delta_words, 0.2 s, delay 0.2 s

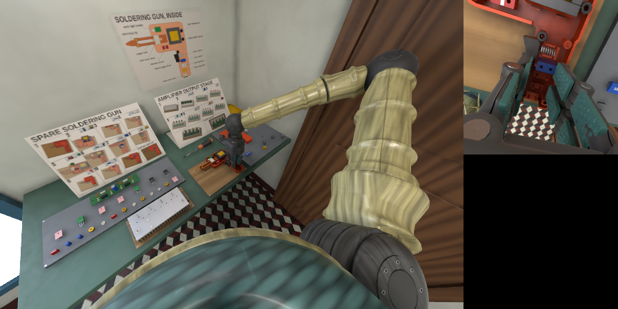R 13 606 517, -1 100 -2, 76 2 65, 30. Base. Head -27 47. Camera 1454, 0 73 68, 100 0 0

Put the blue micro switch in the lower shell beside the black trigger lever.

R right 1 up 14 away 2 cw 1 open 1 B500500500 E501500
